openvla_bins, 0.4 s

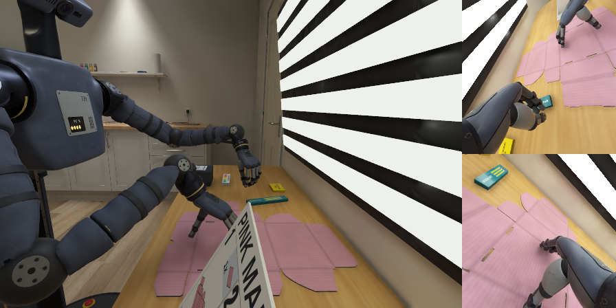R -40 228 607, -4 98 20, 100 4 2, 96, tips 9 -22 119, 21 108 123, 4 109 125, -13 109 121, -29 105 102. L 60 119 878, -2 98 22, -51 -20 84, 3, tips 15 -38 125, 21 -56 125, 4 -56 125, -12 -56 122, -27 -59 109. Base. Camera 376, 2 -98 -22

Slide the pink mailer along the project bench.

128 128 128 128 128 128 246 133 158 131 129 134 125 129 140 123 126 141 120 125 131 126 128 128 128 128 128 128 9 128 128 128 128 128 128 128 128 128 128 128 128 128 128 128 128 128 128
